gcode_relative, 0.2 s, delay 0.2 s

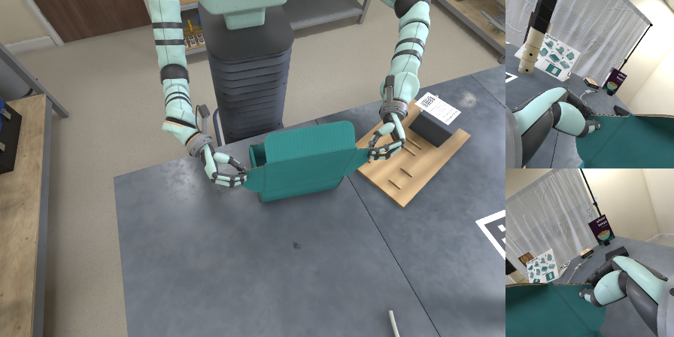R 654 -137 946, 36 90 -26, 93 -37 0, 0, tips 13 32 104, 16 42 104, 6 43 105. L 663 176 944, 32 -91 -26, -94 -33 0, 0, tips 13 -32 104, 19 -41 105, 3 -43 106. Base. Camera 928 -170 1483, -47 9 -88, 22 97 -2

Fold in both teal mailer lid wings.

T1 G91 G1 X-3.5 Y0.8 Z-0.1 A0.0 B-0.1 C-4.0 S0.6
T1 M100 (thumb) 1.0 0.5 -1.0
T1 M100 (middle) 0.0 0.9 1.1
T2 G91 G1 X-3.3 Y-0.7 Z0.0 A0.1 B0.1 C4.2 S0.0
T2 M100 (thumb) 1.0 1.0 0.3
T2 M100 (middle) 0.2 0.9 -0.7
